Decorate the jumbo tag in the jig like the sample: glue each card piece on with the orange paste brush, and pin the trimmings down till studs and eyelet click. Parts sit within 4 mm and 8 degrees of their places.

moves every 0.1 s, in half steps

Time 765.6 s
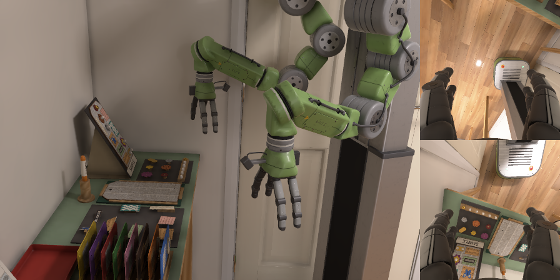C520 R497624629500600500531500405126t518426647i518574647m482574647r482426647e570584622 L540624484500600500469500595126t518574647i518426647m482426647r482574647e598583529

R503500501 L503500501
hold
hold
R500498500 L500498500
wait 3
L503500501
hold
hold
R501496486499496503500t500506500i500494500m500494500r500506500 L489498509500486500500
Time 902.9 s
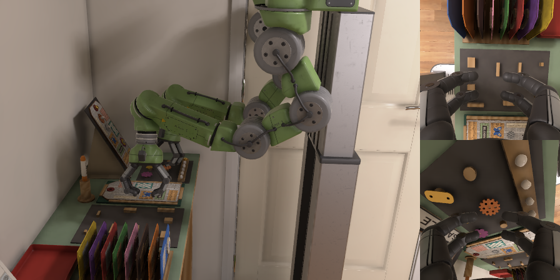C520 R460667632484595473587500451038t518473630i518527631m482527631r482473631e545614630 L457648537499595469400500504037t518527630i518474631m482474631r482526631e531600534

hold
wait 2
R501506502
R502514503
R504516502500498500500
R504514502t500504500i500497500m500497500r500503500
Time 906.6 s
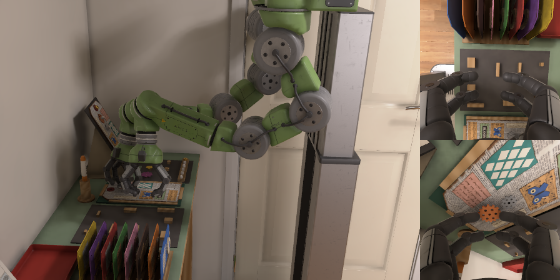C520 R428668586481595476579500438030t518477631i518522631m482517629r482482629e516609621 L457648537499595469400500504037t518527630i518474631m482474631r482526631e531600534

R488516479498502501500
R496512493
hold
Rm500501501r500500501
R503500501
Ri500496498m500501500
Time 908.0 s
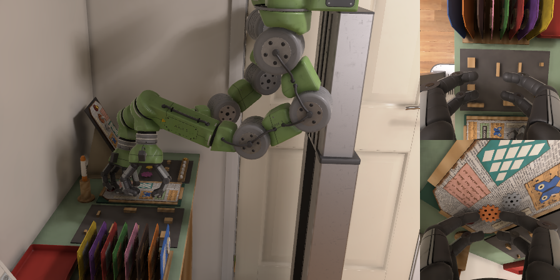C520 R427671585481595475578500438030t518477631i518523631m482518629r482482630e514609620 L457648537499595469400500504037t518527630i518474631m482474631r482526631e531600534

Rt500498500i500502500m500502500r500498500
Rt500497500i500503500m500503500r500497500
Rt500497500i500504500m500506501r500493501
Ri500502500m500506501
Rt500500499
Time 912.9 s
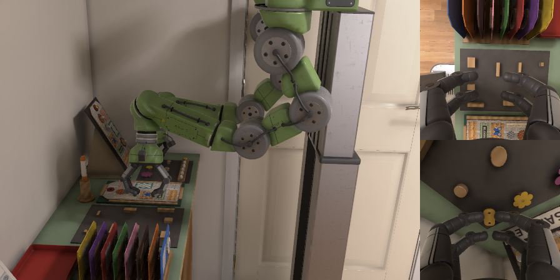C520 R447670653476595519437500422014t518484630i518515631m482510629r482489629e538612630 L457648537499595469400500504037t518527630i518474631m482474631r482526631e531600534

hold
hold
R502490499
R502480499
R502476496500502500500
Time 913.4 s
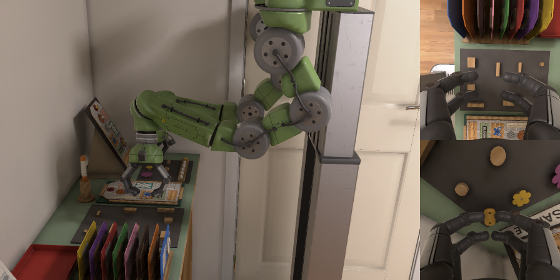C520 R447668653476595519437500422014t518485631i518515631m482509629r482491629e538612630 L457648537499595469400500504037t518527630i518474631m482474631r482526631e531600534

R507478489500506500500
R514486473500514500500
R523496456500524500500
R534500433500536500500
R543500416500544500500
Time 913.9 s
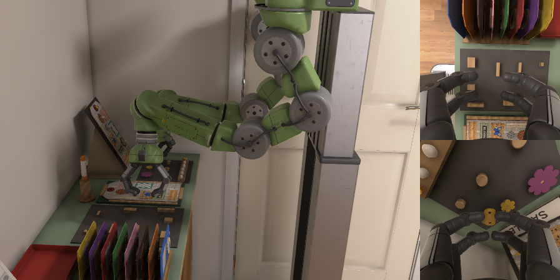C520 R450666647479595522428500431014t518485631i518515631m482509629r482491629e541611629 L457648537499595469400500504037t518527630i518474631m482474631r482526631e531600534

R548502409500548500500
R550504405500550500500
R551502402499550498500
R551504402499550498500e488492488
R548502409497548499500
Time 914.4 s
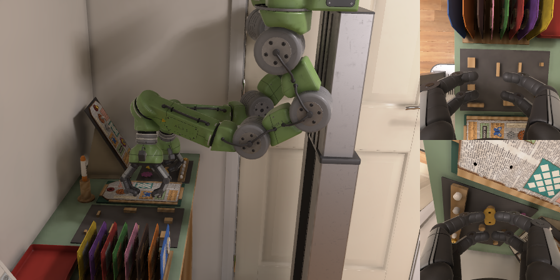C520 R464666620491595531404500471014t518485631i518515631m482509629r482491629e542608627 L457648537499595469400500504037t518527630i518474631m482474631r482526631e531600534

R544502418497546499500
R538502431499538498500
R532504444499530498500
R522512463499520498500
R514518480497512499500
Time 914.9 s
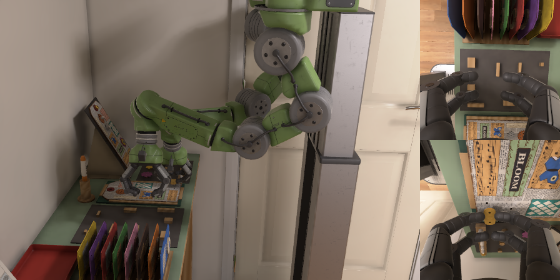C520 R473668604500595532400500502014t518485631i518515631m482509629r482491629e538605624 L457648537499595469400500504037t518527630i518474631m482474631r482526631e531601534

R506514494497506499500
hold
hold
hold
R502498499
hold
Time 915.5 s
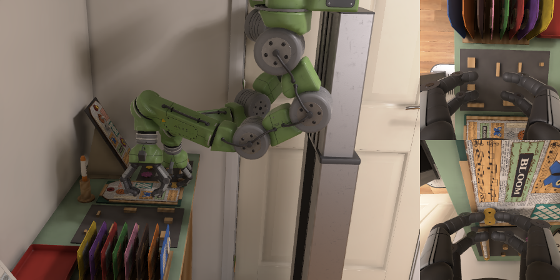C520 R473670603501595531400500504014t518485631i518515631m482509629r482491629e538605624 L457648537499595469400500504037t518527630i518474631m482474631r482526631e531601534

hold
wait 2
R503504501
R503506498500498500500t500502499i500496498
R503506498t500501499i500498499
R503504498t500499500i500501500m500501500r500499500
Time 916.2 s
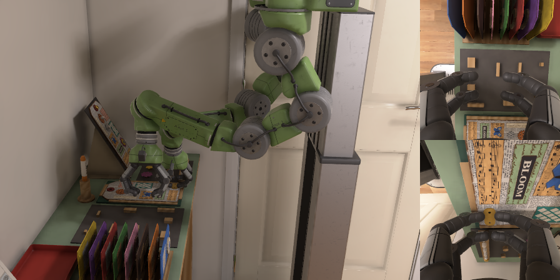C520 R474671603501595531400500503014t518485631i518515631m482509629r482491629e538606624 L457648537499595469400500504037t518527630i518474631m482474631r482526631e531601534

Rt500498500i500502500m500502500r500498500
Rt500497500i500503500m500503500r500497500
Rt500497500i500504500m500503500r500497500
Rt500497500m500503500r500497500
Ri500503500
Rt500499500m500501500r500499500
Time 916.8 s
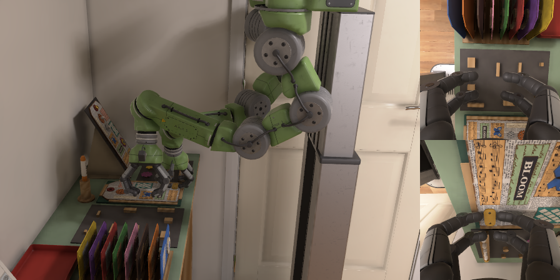C520 R474671603501595531400500503022t518481631i518519631m482513629r482487629e538606624 L457648537499595469400500504037t518527630i518474631m482474631r482526631e531601534

hold
hold
R500486500i500500501
R499472503498498501500t500498500i500503501m500504500r500496500
R487470513488484500500t500493500i500507500m500511501r500489501
R475478524477466497500t500490500i500509499m500514501r500486501
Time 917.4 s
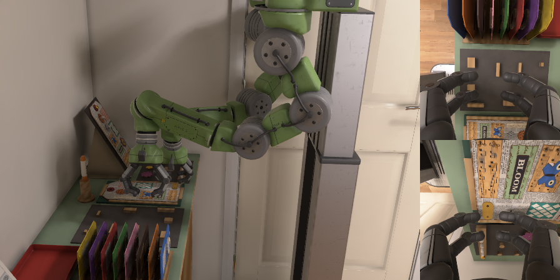C520 R472667604499597526400500496032t518476631i518524631m482520629r482480629e539605625 L457648537499595469400500504037t518527630i518474631m482474631r482526631e531601534

R461486532467452496500t500493500m500511501r500489501
R453494538461446493500r500493501
R446500542460442487500r500497501
R444500543460440484500
R445498540464440482500
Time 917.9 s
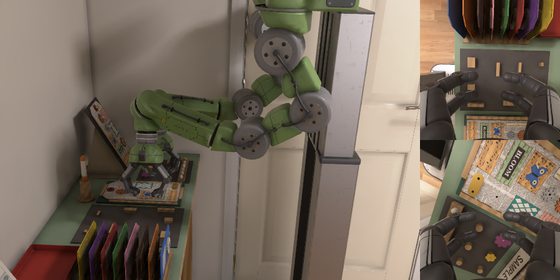C520 R460666612504600495412501453042t518471631i518529630m482528630r482471631e534606627 L457648537499595469400500504037t518527630i518474631m482474631r482526631e531601534

R448498538469442479500
R457502530474454480500
R470508520484468484500
R487508510493484492500
R497502502
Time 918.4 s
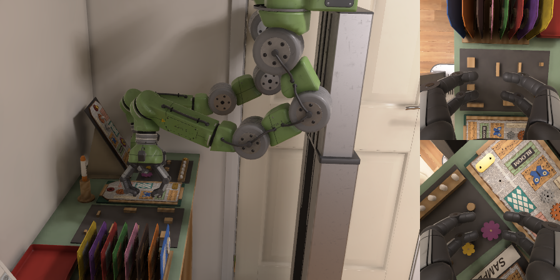C520 R451667619523595480434500425042t518471631i518529630m482528630r482471631e513602630 L457648537499595469400500504037t518527630i518474631m482474631r482526631e531601534

hold
hold
hold
R502498499500500500500
hold
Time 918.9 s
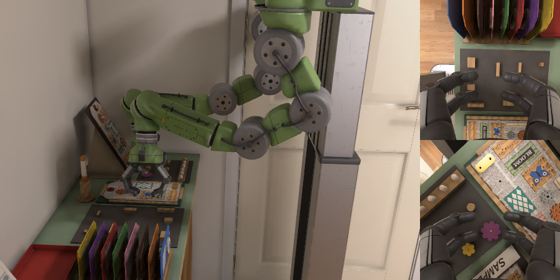C520 R451667618523595480434500425042t518471631i518529630m482528630r482471631e513602630 L457648537499595469400500504037t518527630i518474631m482474631r482526631e531601534

R503500501
R503500501
hold
hold
R502506499
R501512497
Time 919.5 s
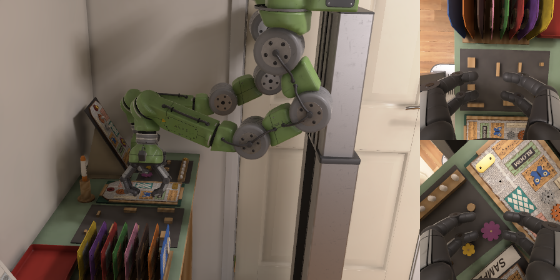C520 R451668618523595480434500425042t518471631i518529630m482528630r482471631e513602630 L457648537499595469400500504037t518527630i518474631m482474631r482526631e531601534

R501516497
R502516499t500505500i500497500m500498501r500503500
R500510500t500507500i500495500m500496501r500505500
Rm500495500r500505500
Ri500495500m500495500r500505500
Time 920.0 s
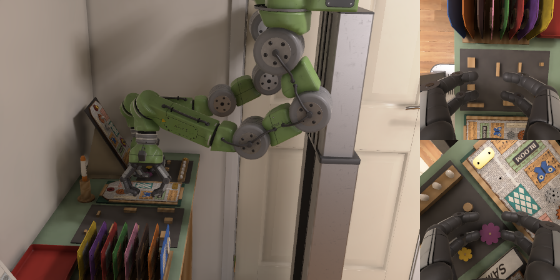C520 R450671618523595480434500425032t518477631i518525630m482525631r482475631e513603630 L457648537499595469400500504037t518527630i518474631m482474631r482526631e531601534

R503500501i500496500m500499500r500501500
Rt500501500r500500499
Rt500498500m500497499r500503499
Rt500499499i500497499m500495498r500505498
hold
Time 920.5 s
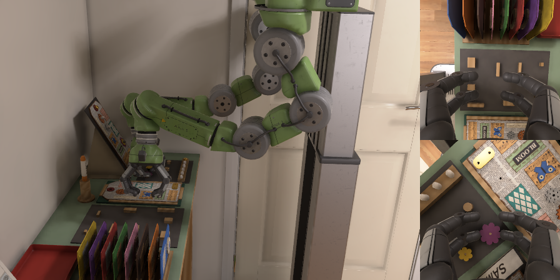C520 R450671618523595480434500425028t518477630i518520630m482525631r482475630e513604630 L457648537499595469400500504037t518527630i518474631m482474631r482526631e531601534

hold
R502490499i500499499
R501480497
R501474495500502500500
R507478489500506500500m500495498
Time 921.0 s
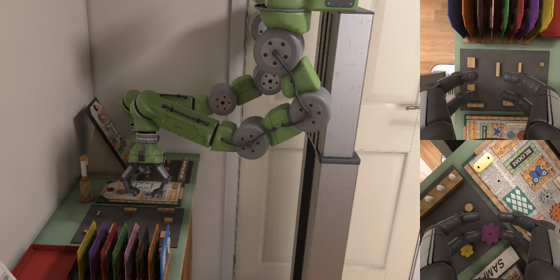C520 R451667617523595480433500426026t518477630i518519629m482525631r482475630e513602630 L457648537499595469400500504037t518527630i518474631m482474631r482526631e531601534

R520488472500514500500e522504494
R533496454500522500500e539512491
R546500437500530500500e554514489
R551500430498534501500
R548502432497532499500
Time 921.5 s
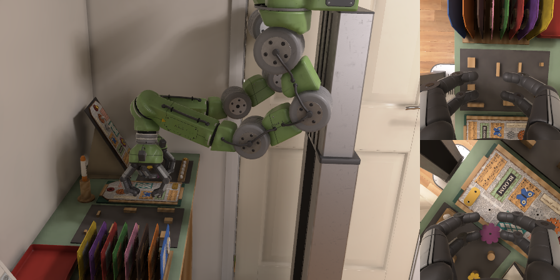C520 R460667603517595475417500444026t518477630i518519629m482524631r482475630e525605627 L457648537499595469400500504037t518527630i518474631m482474631r482526631e531600534

R541506443497528499500
R525514464499518498500
R514520480500510500500
R505516492
hold
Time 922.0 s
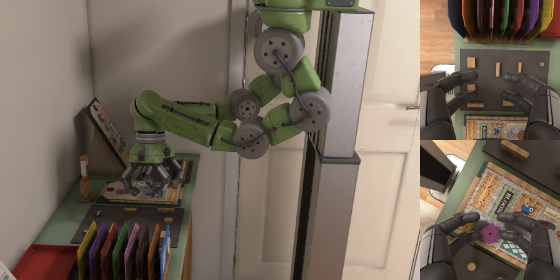C520 R464670596514595473411500454026t518477630i518519629m482524631r482475630e532606626 L457648537499595469400500504037t518527630i518474631m482474631r482526631e531600534

hold
hold
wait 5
R503502498
R504506500
Rt500499500i500502501m500497499r500503499
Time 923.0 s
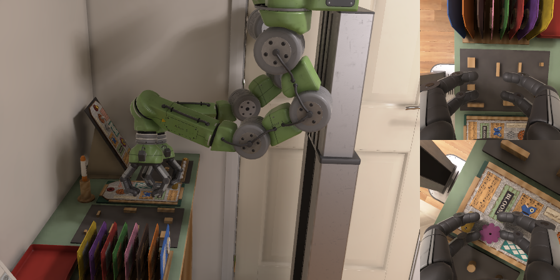C520 R465671596514595473411500454026t518477630i518519629m482524631r482475630e532606626 L457648537499595469400500504037t518527630i518474631m482474631r482526631e531600534

R503502501t500497501i500506502m500501500r500499500
R502500499t500495501i500509502m500503500r500497500
Ri500507501m500504500
Rr500497500
Rm500503500
